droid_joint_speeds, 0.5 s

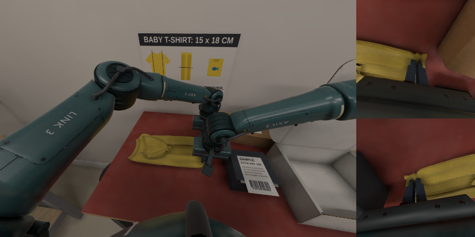R joints 110 24 -117 120 -95 64 -84, 387 -61 19, 20 3 -98, 1 100 3, 5. L joints 103 -7 -121 60 -54 76 57, 479 -57 17, -16 3 -99, -1 -100 -3, 5. Torso joints 281. Base. Head 7 38. Camera 114 10 422, 79 9 -61, 12 -99 0

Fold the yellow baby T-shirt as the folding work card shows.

[0.09, -0.12, 0.11, -0.10, 0.23, 0.07, -0.05, 0.94, 0.14, 0.21, 0.06, 0.25, 0.03, 0.00, 0.00, 0.94, -0.001, 0.000, 0.000, 0.000, 0.00, 0.00]
